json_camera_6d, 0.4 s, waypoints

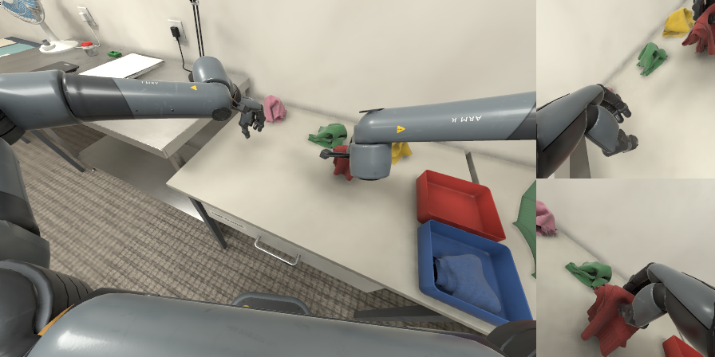R 266 -79 575, 17 29 94, 40 -89 20, 8, tips 18 40 121, 25 64 125, 6 64 125, -14 58 122. L -52 -161 608, 0 62 78, -62 62 -49, 34, tips 17 -22 124, 26 -72 125, 6 -72 125, -15 -73 121. Base. Head 6 52. Camera 1314, 0 -62 -79
{"right": {"position": [0.266, -0.079, 0.575], "rotation": [-0.899, -0.345, 0.270, 0.403, -0.892, 0.202], "gripper": 0.008, "thumb": [0.018, 0.040, 0.121], "index": [0.025, 0.064, 0.125], "middle": [0.006, 0.064, 0.125], "ring": [-0.014, 0.058, 0.122]}, "left": {"position": [-0.052, -0.161, 0.608], "rotation": [0.787, 0.485, -0.381, -0.617, 0.617, -0.489], "gripper": 0.034, "thumb": [0.017, -0.022, 0.124], "index": [0.026, -0.072, 0.125], "middle": [0.006, -0.072, 0.125], "ring": [-0.015, -0.073, 0.121]}, "base": [0.000, 0.000, 0.000], "head": [0.104, 0.908]}

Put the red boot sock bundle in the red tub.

{"right": {"position": [0.275, -0.103, 0.537], "rotation": [-0.928, -0.293, 0.232, 0.346, -0.906, 0.241], "gripper": 0.000, "thumb": [0.021, 0.066, 0.108], "index": [0.023, 0.042, 0.116], "middle": [0.006, 0.051, 0.120], "ring": [-0.014, 0.056, 0.121]}, "left": {"position": [-0.052, -0.161, 0.608], "rotation": [0.787, 0.485, -0.380, -0.617, 0.617, -0.489], "gripper": 0.034, "thumb": [0.017, -0.021, 0.124], "index": [0.025, -0.072, 0.125], "middle": [0.006, -0.072, 0.125], "ring": [-0.015, -0.073, 0.121]}, "base": [0.000, 0.000, 0.000], "head": [0.102, 0.907]}
